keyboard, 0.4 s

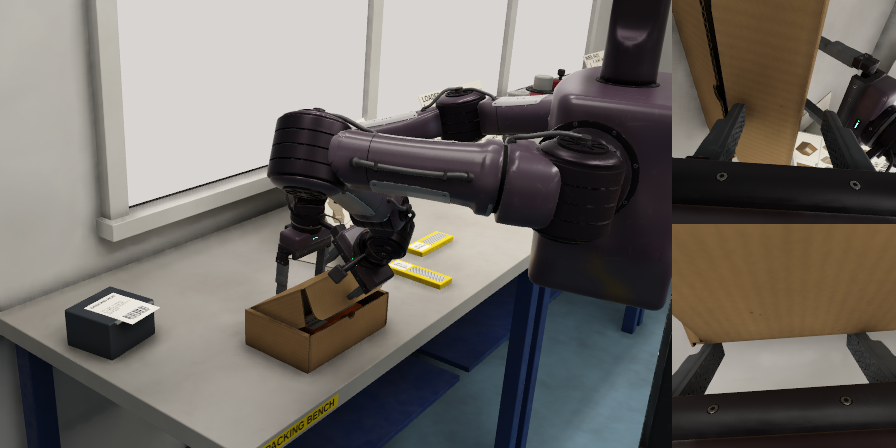R -43 665 1406, -7 100 5, -62 0 -79, 110. L 37 589 1273, -33 68 66, -56 -70 44, 68. Base. Camera 737, 2 36 93, 100 -4 0

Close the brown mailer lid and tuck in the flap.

L> a6 f10 w5 x20
